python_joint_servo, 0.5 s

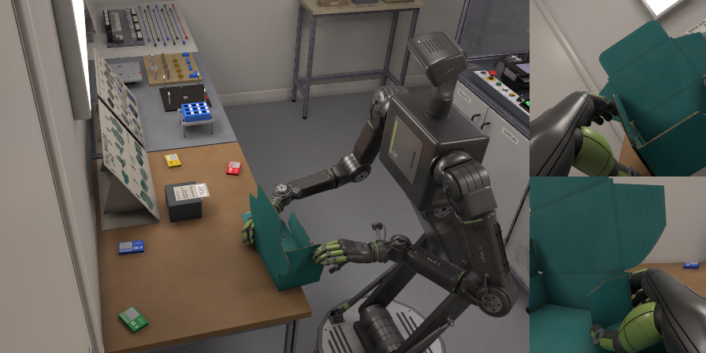R joints 5 14 -10 81 102 -40 -46, 492 -79 16, 19 84 -51, 87 10 49, 57, tips 32 18 123, 21 90 125, 4 91 125, -12 85 122, -27 87 109. L joints -15 38 -47 129 -73 -51 90, 362 120 93, 75 -12 -65, -65 2 -76, 82, tips 15 1 125, 21 -96 125, 4 -96 125, -12 -96 122, -28 -97 106. Torso joints 472. Base. Camera 898 1187 1278, -24 -76 -60, -96 27 4
right.servo_j([0.086, 0.245, -0.170, 1.414, 1.779, -0.701, -0.809])
right.gripper.move(0.057)
right.move_thumb(0.032, 0.018, 0.123)
right.move_index(0.021, 0.090, 0.125)
right.move_middle(0.004, 0.091, 0.125)
right.move_ring(-0.012, 0.085, 0.122)
right.move_little(-0.027, 0.087, 0.109)
left.servo_j([-0.261, 0.662, -0.825, 2.256, -1.270, -0.890, 1.570])
left.gripper.move(0.082)
left.move_thumb(0.015, 0.001, 0.125)
left.move_index(0.021, -0.096, 0.125)
left.move_middle(0.004, -0.096, 0.125)
left.move_ring(-0.012, -0.096, 0.122)
left.move_little(-0.028, -0.097, 0.106)
torso.move(0.472)
base.move(0.000, 0.000, 0.000)

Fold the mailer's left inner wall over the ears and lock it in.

right.servo_j([0.079, 0.227, -0.163, 1.392, 1.784, -0.704, -0.868])
right.gripper.move(0.071)
right.move_thumb(0.015, 0.004, 0.125)
right.move_index(0.021, 0.089, 0.125)
right.move_middle(0.004, 0.090, 0.125)
left.servo_j([-0.141, 0.778, -0.866, 2.203, -1.239, -0.631, 1.669])
left.gripper.move(0.076)
left.move_thumb(0.015, -0.001, 0.125)
left.move_index(0.021, -0.094, 0.125)
left.move_middle(0.004, -0.093, 0.125)
left.move_ring(-0.012, -0.091, 0.122)
left.move_little(-0.028, -0.093, 0.108)
